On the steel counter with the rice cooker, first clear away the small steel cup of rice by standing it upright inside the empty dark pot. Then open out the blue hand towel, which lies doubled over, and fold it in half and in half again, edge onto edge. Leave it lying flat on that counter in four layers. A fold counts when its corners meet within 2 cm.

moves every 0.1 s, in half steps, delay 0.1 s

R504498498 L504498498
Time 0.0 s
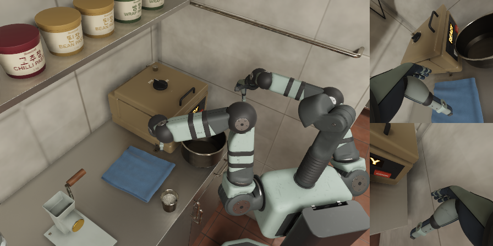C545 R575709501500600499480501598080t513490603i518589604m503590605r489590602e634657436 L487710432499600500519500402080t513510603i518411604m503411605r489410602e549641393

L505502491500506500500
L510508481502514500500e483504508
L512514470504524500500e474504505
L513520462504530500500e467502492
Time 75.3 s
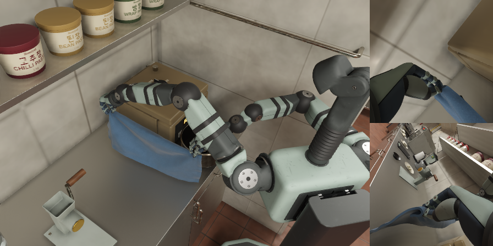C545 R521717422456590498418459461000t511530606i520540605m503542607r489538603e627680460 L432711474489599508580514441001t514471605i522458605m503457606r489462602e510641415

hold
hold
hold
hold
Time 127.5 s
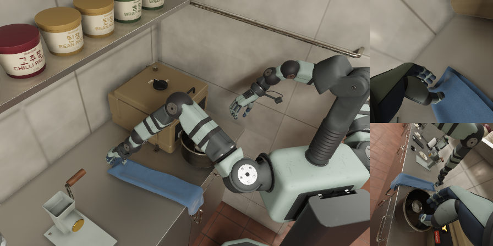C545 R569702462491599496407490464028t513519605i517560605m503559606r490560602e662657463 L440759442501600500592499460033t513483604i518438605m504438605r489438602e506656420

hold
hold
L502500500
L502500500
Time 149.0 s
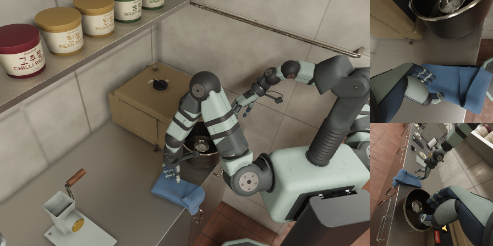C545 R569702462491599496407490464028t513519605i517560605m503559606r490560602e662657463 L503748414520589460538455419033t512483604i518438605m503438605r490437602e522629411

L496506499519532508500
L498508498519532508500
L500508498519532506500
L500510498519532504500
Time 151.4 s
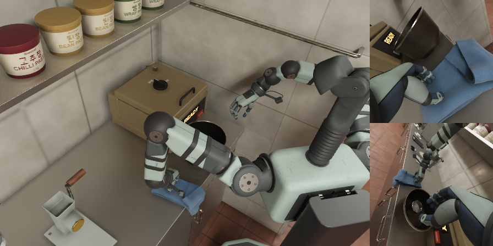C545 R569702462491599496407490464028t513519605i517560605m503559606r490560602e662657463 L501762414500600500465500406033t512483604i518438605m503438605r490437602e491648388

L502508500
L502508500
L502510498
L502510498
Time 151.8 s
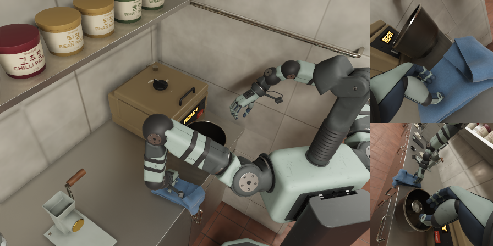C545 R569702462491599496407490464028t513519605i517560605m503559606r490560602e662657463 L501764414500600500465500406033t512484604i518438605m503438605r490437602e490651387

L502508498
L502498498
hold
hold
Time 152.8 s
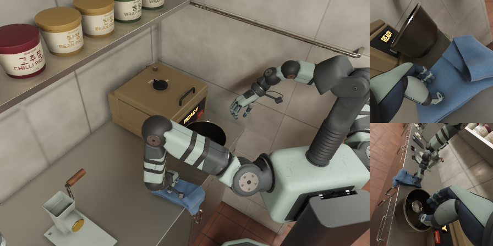C545 R569702462491599496407490464028t513519605i517560605m503559606r490560602e662657463 L501765414500600500465500406033t512483604i517438605m503438606r490437602e490651387

L534500486
L536500485
L534502486
L533500488
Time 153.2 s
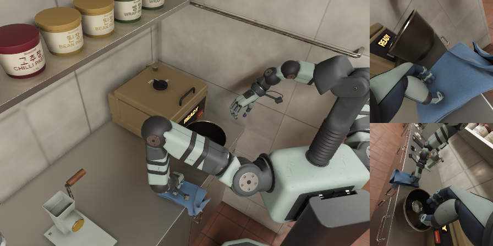C545 R569702462491599496407490464028t513519605i517560605m503559606r490560602e662657463 L507765412500600500465500406032t513483605i517438605m503438606r490437602e489651387

L521500491i501499500m500500499
hold
Lt500501499
hold
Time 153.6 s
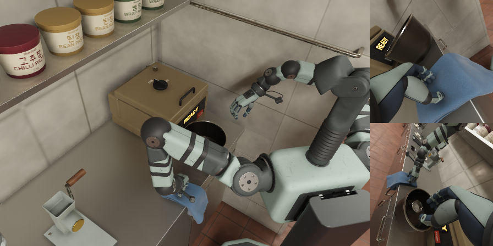C545 R569702462491599496407490464028t513519605i517560605m503559606r490560602e662657463 L511765410500600500465500406032t513483605i518438605m503438605r490437602e489652386

Li500499500
hold
hold
hold
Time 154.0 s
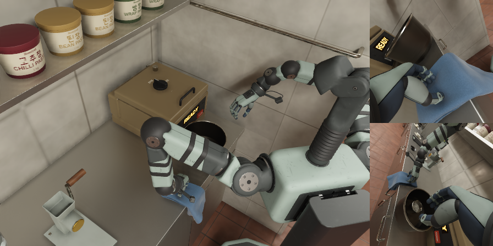C545 R569702462491599496407490464028t513519605i517560605m503559606r490560602e662657463 L511765410500600500465500406033t513483604i518438605m503438605r490437602e489652386

Lm500499501
Lt500499500i499500500r500502500
Lt500493499i499504499m500501500r500505500
Lt501488498i500507499m500503499r500505500
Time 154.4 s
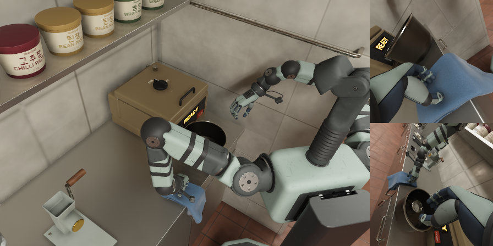C545 R569702462491599496407490464028t513519605i517560605m503559606r490560602e662657463 L511765410500600500465500406033t513483604i518438605m503438605r490437602e489652386

Lt501488498i500507499m500504499r500504500
Lt500494499i500504500r500503500
Lt500499500r500504500
Lt500502501m500501501
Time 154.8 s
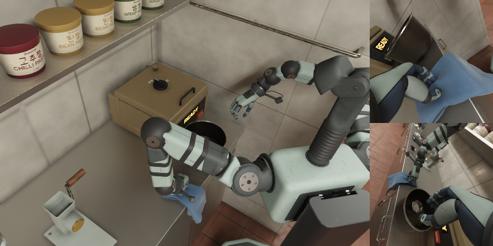C545 R569702462491599496407490464028t513519605i517560605m503559606r490560602e662657463 L511765410500600500465500406018t513473603i518443604m503441604r490443602e489652386

Lr500503500
Lt500502501
Lm500501500r500502500
Lr500502500
hold
L498500498t500501500i500500501
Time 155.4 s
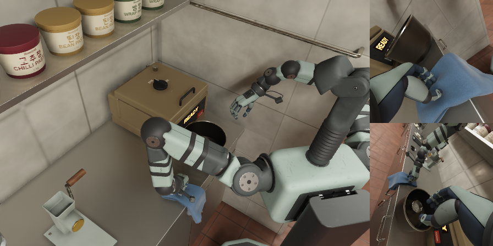C545 R569702462491599496407490464028t513519605i517560605m503559606r490560602e662657463 L511765410500600500465500406020t513476604i517444605m503443605r490447602e489652386

L482500504r500501500
L465502512
L458502515t499500500r500501500
L456502516
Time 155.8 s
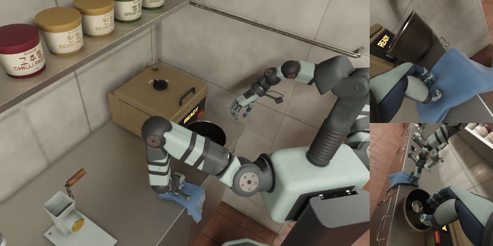C545 R569702462491599496407490464028t513519605i517560605m503559606r490560602e662657463 L506765412500600500465500406021t513478604i517444606m503443605r490448602e489652387

L456500516
L456502516
L456502516
L455502514
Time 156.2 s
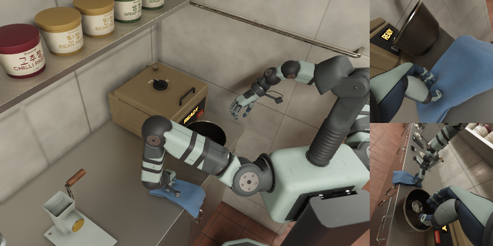C545 R569702462491599496407490464028t513519605i517560605m503559606r490560602e662657463 L497765416501600500465500406021t513478604i517444606m503443605r490448602e490652388

L455502514
L456502516
L456502516
L455502514
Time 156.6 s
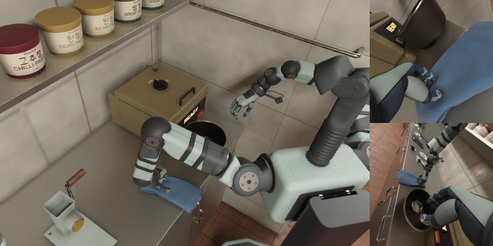C545 R569702462491599496407490464028t513519605i517560605m503559606r490560602e662657463 L487765419501600500465500406021t513478604i517444606m503443605r490448602e489653387

L455502514
L457502513
L459502513
L463502513
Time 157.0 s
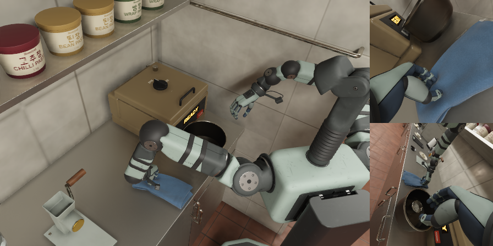C545 R569702462491599496407490464028t513519605i517560605m503559606r490560602e662657463 L478765423501600500465500406021t513478604i517444606m503443605r490448602e488655387

L479502507
hold
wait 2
Rt505502500i500504500m500501500
Rt526515497i501516500m500514503r499506501
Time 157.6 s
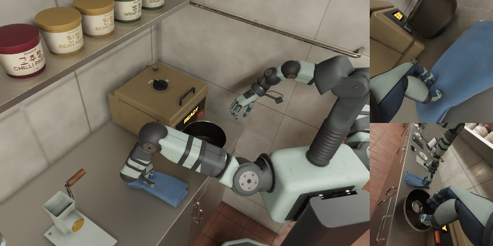C545 R569702462491599496407490464028t513519605i517560605m503559606r490560602e662657463 L474765424500600500465500406021t513478604i517444606m503443605r490448602e487657386

Rt541532486i503542491m500535501r498524501
Rt538547472i504550481m500552492r497541495
Rt515553463i504539480m501551481r497550482
Rt495541469i502520485m501532483r497538480
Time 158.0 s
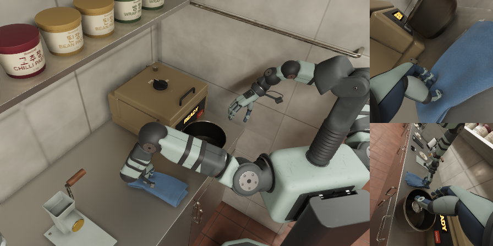C545 R569702462491599496407490464037t553545594i520597599m503592608r488582603e662657463 L474765424500600500465500406021t513478604i517444606m503443605r490448602e487657386

Rt488523482i501507494m501514489r499513492
Rt491508495i499498502m500506495r500504497
Rt497495504i494479516m499483510r501490507
Rt494482510i492451523m499438512r502459513
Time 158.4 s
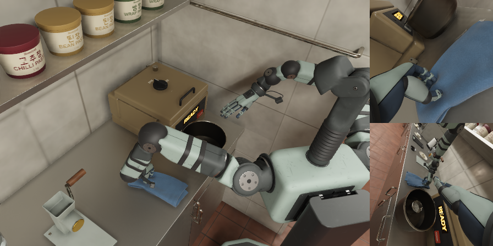C545 R569702462491599496407490464023t550585563i522616586m504625590r486615588e662657463 L474765424500600500465500406021t513478604i517444606m503443605r490448602e487657386

Rt486470510i494432515m501415483r505426494
Rt476462501m502435463r505430464
Rt476468497i500471498m502471464r503460456
Rt483481496i501491498r501489471
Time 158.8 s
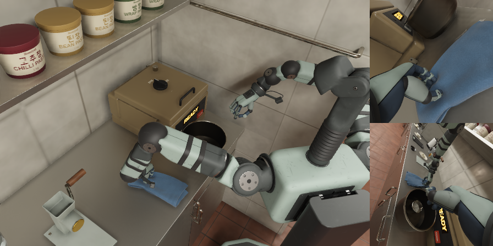C545 R569702462491599496407490464000t531553572i514548607m505539574r491537574e662657463 L474765424500600500465500406021t513478604i517444606m503443605r490448602e487657386

Rt492491497i500497499m500498494
Rt496496498i500497499m500500496r500500497 L502498498
Rt498497498i500496499
hold
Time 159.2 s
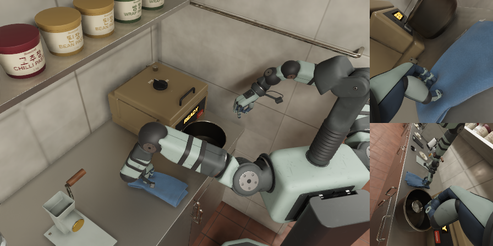C545 R569702462491599496407490464000t519539569i514543605m505537564r492533556e662657463 L474765424500600500465500406021t513478604i517444606m503443605r490448602e487657386

Ri501496499
Ri500499500
L502498498
hold
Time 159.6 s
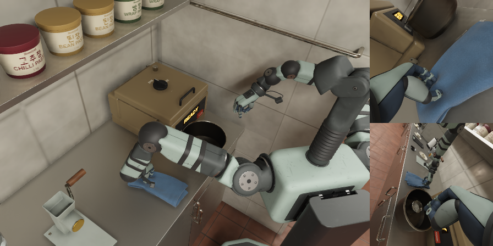C545 R569702462491599496407490464000t518537568i515539604m505537563r492534556e662657463 L474765424500600500465500406021t513478604i517444606m503443605r490448602e487657386

hold
hold
R491516473503502508500 L502502498
R479534444504504516500 L502504498t500501500i500499499r500498500
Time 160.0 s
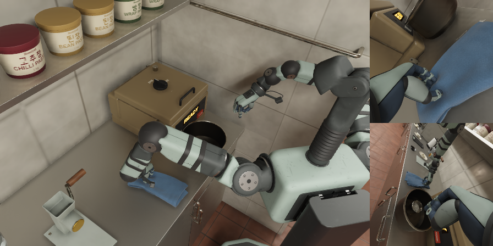C545 R568702462490599496407489464000t518537568i514540605m505537563r492534556e662657463 L474765424500600500465500406021t513478604i517444606m503443605r490448602e487657386

R473546427505506522500 L502504498t500504501i500495500m500496501r500492500
R468552419507508525500 Lt500502501i500497500m500498501r500493500
R502498504500500502500 L502498502t499506500i500494500m500495500r500490500
R502502500 Lt499510500i500491500m500492500r500488500
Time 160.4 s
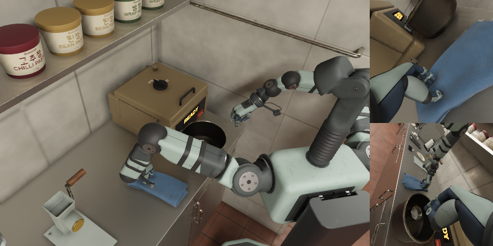C545 R565707454483598499408483465000t518537568i514540605m505537563r492534556e664663464 L474765424500600500465500406027t513480605i517441605m503441605r490441602e487657386

R502500498500500500500 Lt499512500i500489500m500489500r500487499
L504500498t500511500i500490500m500490500r500492499
Lt500509500i500492500m500492500
Lt500507499r500501500
